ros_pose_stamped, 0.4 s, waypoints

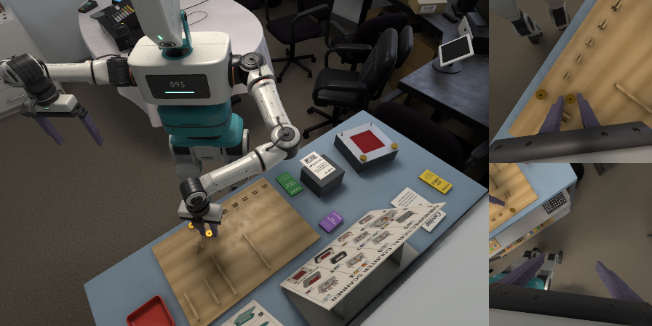R 330 -304 306, 0 0 -100, -1 -100 0, 128. L 499 102 31, 0 0 -100, 10 100 0, 34. Base. Camera 905 325 930, -62 -11 -78, -8 99 -7
right_pose: {position: {x: 0.3295, y: -0.3040, z: 0.3062}, orientation: {x: 1.000, y: -0.004, z: 0.001, w: 0.002}}
right_gripper: {position: 0.1280}
left_pose: {position: {x: 0.4985, y: 0.1016, z: 0.0310}, orientation: {x: -0.048, y: -0.999, z: 0.000, w: 0.002}}
left_gripper: {position: 0.0339}
base: {forward: 0.0000, left: 0.0000, turn_left: 0.000}

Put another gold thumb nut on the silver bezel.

right_pose: {position: {x: 0.3296, y: -0.3039, z: 0.3066}, orientation: {x: 1.000, y: 0.000, z: 0.000, w: 0.000}}
left_pose: {position: {x: 0.4982, y: 0.1018, z: 0.0266}, orientation: {x: -0.048, y: -0.999, z: 0.000, w: 0.001}}
left_gripper: {position: 0.0109}
